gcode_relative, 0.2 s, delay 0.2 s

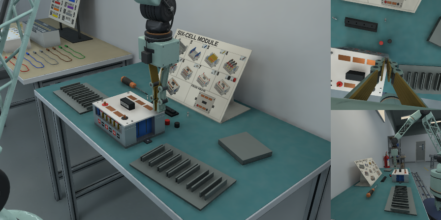R 205 -637 118, 0 0 -100, -100 -7 0, 8. Camera -680 3 668, 71 -53 -46, -60 -80 0

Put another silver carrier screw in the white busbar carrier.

G91 G1 X0.0 Y0.0 Z0.3 A-0.1 B-0.2 C-13.3 S0.3
